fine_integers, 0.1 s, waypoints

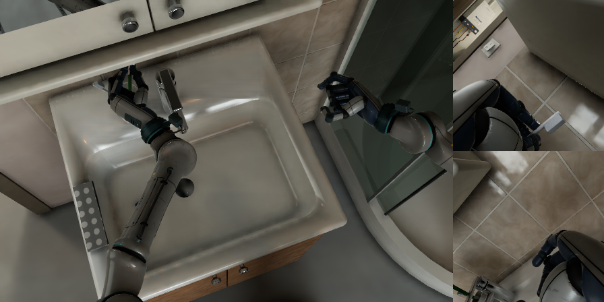R 615 -175 1070, 27 95 -16, 94 -30 -18, 27, tips 16 16 107, 16 80 106, 7 36 86, -9 31 79, -18 32 70. L 800 201 1100, 96 -29 0, -28 -94 -21, 0, tips 15 -40 122, 23 -55 121, 5 -55 122, -8 -28 64, -17 -31 57. Camera 231 169 1950, 35 -12 -93, -32 -95 0
61513,-17466,106966,-16147,-9994,-11880,2699,1600,1570,10697,1622,7954,10633,665,3584,8620,-869,3121,7850,-1804,3225,6994,80041,20096,109967,21115,-5438,21846,24,1483,-3987,12184,2292,-5527,12128,535,-5495,12236,-765,-2812,6431,-1687,-3097,5669

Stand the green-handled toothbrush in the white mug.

61572,-17473,106981,-16143,-10055,-11870,2614,1602,1615,10712,1603,7908,10588,663,3589,8633,-874,3105,7810,-1780,3250,7049,80452,20204,108375,21120,-5411,21838,38,1640,-5443,11596,2191,-4939,11958,561,-4810,11942,-782,-2818,6282,-1633,-3103,5739
